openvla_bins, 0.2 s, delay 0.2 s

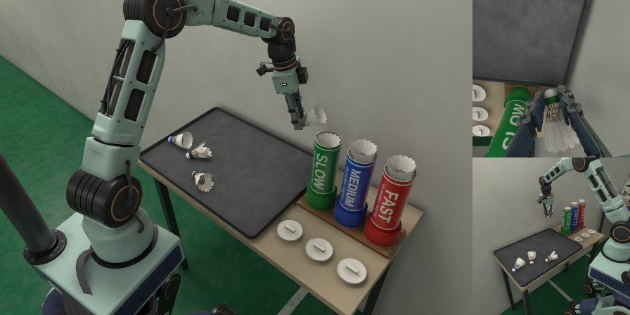R 186 -112 1088, 30 74 60, 31 -67 67, 25. Camera 845, -6 -75 -66

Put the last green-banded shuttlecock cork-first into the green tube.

130 121 109 118 148 111 39
